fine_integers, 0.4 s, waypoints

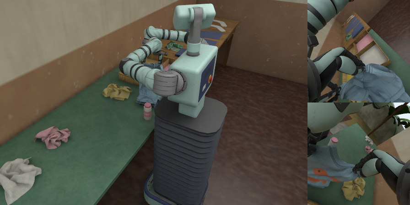R 431 -239 304, 0 0 -100, 8 100 0, 0, tips 10 36 103, 17 34 102, 4 46 108. L 318 -267 306, 1 0 -100, -20 98 0, 0, tips 13 -32 105, 19 -40 105, 5 -41 104. Base. Camera -301 994 1016, 37 -71 -60, -88 -48 2
43111,-23912,30449,1304,31367,29,0,1014,3605,10345,1704,3420,10242,416,4634,10770,31775,-26674,30563,-3099,31154,-40,0,1295,-3154,10471,1852,-4033,10496,488,-4133,10359,0,0,0

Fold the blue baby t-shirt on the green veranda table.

43111,-23887,34278,1434,31384,38,0,1650,6146,8971,1550,2217,9509,413,2993,9909,31793,-26714,34495,-2995,31262,-1,0,1666,-6219,8881,1429,-1992,9371,393,-3569,10009,4,-4,0
